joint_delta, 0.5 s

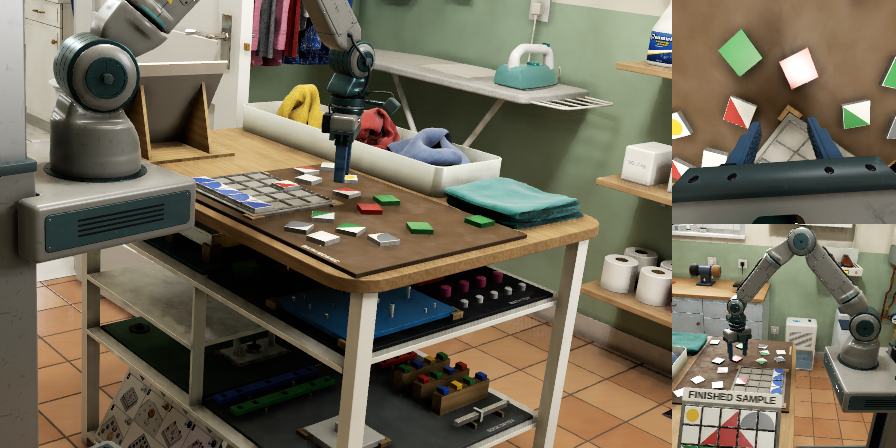R joints 19 38 7 106 -8 37 50, 549 -112 74, 0 0 -100, -83 -56 0, 57. Torso joints 528. Base. Camera -800 -1265 523, 72 62 -30, 67 -74 8

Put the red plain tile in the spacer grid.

R604574554431427508282500 B500500500
